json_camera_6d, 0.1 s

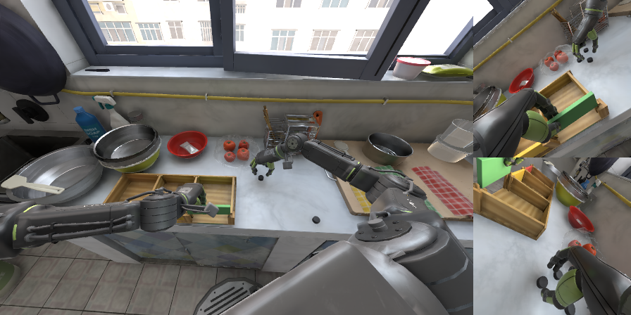R 116 70 728, 0 71 71, -95 -22 21, 39, tips 15 20 124, 24 74 125, 6 74 125, -10 40 66, -22 39 60. L -122 164 533, 7 67 74, -6 74 -67, 3, tips 17 -35 124, 24 -54 125, 7 -53 125, -10 -43 56, -22 -42 51. Base. Head -25 45. Camera 614, 0 -71 -71
{"right": {"position": [0.116, 0.070, 0.728], "rotation": [-0.306, 0.670, -0.676, -0.952, -0.219, 0.214], "gripper": 0.039, "thumb": [0.015, 0.020, 0.124], "index": [0.024, 0.074, 0.125], "middle": [0.006, 0.074, 0.125], "ring": [-0.010, 0.040, 0.066], "little": [-0.022, 0.039, 0.060]}, "left": {"position": [-0.122, 0.164, 0.533], "rotation": [0.996, 0.001, -0.093, -0.064, 0.739, -0.671], "gripper": 0.003, "thumb": [0.017, -0.035, 0.124], "index": [0.024, -0.054, 0.125], "middle": [0.007, -0.053, 0.125], "ring": [-0.010, -0.043, 0.056], "little": [-0.022, -0.042, 0.051]}, "base": [0.000, 0.000, 0.000], "head": [-0.435, 0.786]}

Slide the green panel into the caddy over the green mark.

{"right": {"position": [0.116, 0.070, 0.728], "rotation": [-0.306, 0.670, -0.676, -0.952, -0.219, 0.214], "gripper": 0.039, "thumb": [0.014, 0.020, 0.124], "index": [0.024, 0.074, 0.125], "middle": [0.006, 0.075, 0.125], "ring": [-0.010, 0.040, 0.065], "little": [-0.021, 0.039, 0.060]}, "left": {"position": [-0.122, 0.165, 0.535], "rotation": [0.996, 0.000, -0.093, -0.063, 0.739, -0.671], "gripper": 0.000, "thumb": [0.020, -0.064, 0.112], "index": [0.020, -0.039, 0.119], "middle": [0.006, -0.043, 0.119], "ring": [-0.010, -0.044, 0.056], "little": [-0.021, -0.041, 0.052]}, "base": [0.000, 0.000, 0.000], "head": [-0.434, 0.786]}
